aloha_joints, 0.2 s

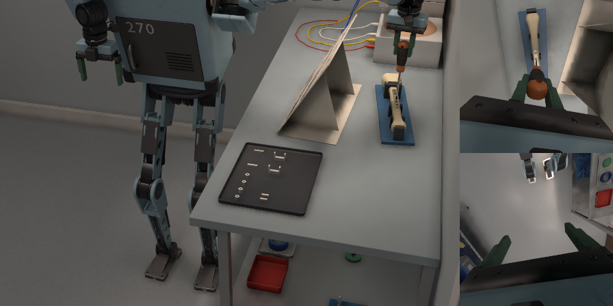R joints 169 -1 -147 139 -39 22 -112, 278 -111 203, 0 0 -100, 0 100 0, 110. L joints 147 54 74 87 65 73 -150, -58 748 240, -1 0 -100, -17 -99 0, 31. Torso joints 482. Base. Camera 1792 782 1060, -79 -26 -55, -29 96 -2
[2.561, 0.940, 1.293, 1.517, 1.131, 1.280, -2.619, 0.28, 2.943, -0.015, -2.564, 2.421, -0.685, 0.386, -1.963, 1.00, 0.482, 0.000, 0.000, 0.000]

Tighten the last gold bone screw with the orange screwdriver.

[2.502, 0.951, 1.300, 1.522, 1.179, 1.316, -2.198, 0.20, 2.943, -0.016, -2.564, 2.421, -0.685, 0.385, -1.963, 1.00, 0.482, 0.000, 0.000, 0.000]
